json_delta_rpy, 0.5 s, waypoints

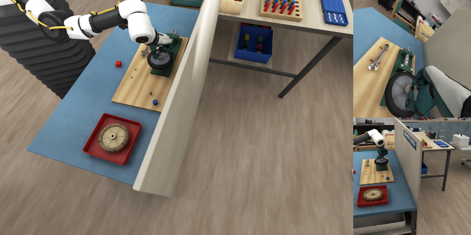R 558 -448 112, 0 0 -100, 74 67 0, 7, tips 18 31 107, 18 63 108, 7 43 74, -10 40 66, -22 40 59. Base. Camera 465 -1047 647, 12 44 -89, 96 -29 -2

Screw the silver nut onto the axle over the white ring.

{"arm": {"position": {"x": 0.3, "y": 0.3, "z": 0.5}, "rotation": {"roll": 0.2, "pitch": 0.0, "yaw": 15.3}, "thumb": {"thumb_x": -0.1, "thumb_y": 0.1, "thumb_z": 0.0}, "index": {"index_x": 0.0, "index_y": -0.1, "index_z": 0.0}, "middle": {"middle_x": 0.0, "middle_y": 0.1, "middle_z": -0.6}, "ring": {"ring_x": 0.0, "ring_y": 0.0, "ring_z": 0.2}, "little": {"little_x": 0.2, "little_y": 0.0, "little_z": 0.0}}, "base": {"forward": 0.3, "left": 0.4, "turn_left": 0.0}}
